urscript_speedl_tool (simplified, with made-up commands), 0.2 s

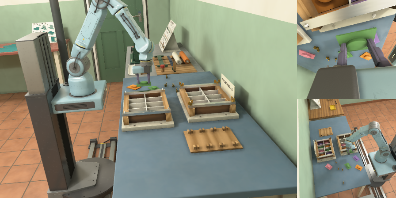R -37 496 1426, 1 100 0, -100 1 -4, 45. Base. Camera 603, -3 39 92, 100 7 0

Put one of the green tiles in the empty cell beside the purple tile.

speedl(in_tool([0.226, 0.058, 0.005, 0.01, -0.01, -0.05]), a=5)
rq_move(128)
set_base([0.000, 0.000, 0.00])
